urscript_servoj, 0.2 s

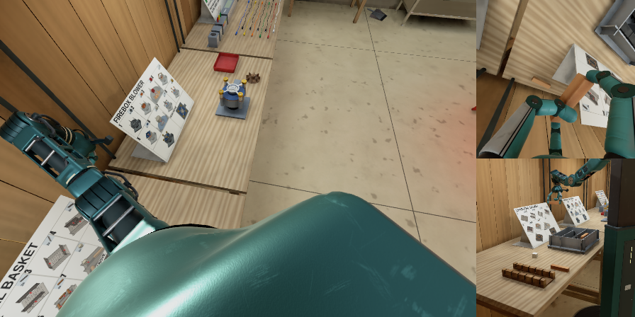R joints -12 54 55 -24 -97 -121, 632 103 252, -15 19 -97, -59 77 24, 85, tips 0 24 116, 55 32 152, -56 33 152. Torso joints 836. Base. Camera 81 -45 855, 38 -35 -86, -67 -74 0
servoj([-0.2055, 0.9471, 0.9628, -0.4108, -1.6944, -2.1102])
rq_move(108)
set_thumb([0.000, 0.024, 0.116])
set_index([0.055, 0.032, 0.152])
set_middle([-0.056, 0.033, 0.152])
set_torso([0.836])
set_base([0.000, 0.000, 0.0000])

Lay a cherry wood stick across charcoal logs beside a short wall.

servoj([-0.1751, 0.8008, 1.1518, -0.4081, -1.6947, -2.1918])
rq_move(134)
set_index([0.044, 0.025, 0.152])
set_middle([-0.045, 0.026, 0.152])
set_base([0.000, 0.000, 0.0001])
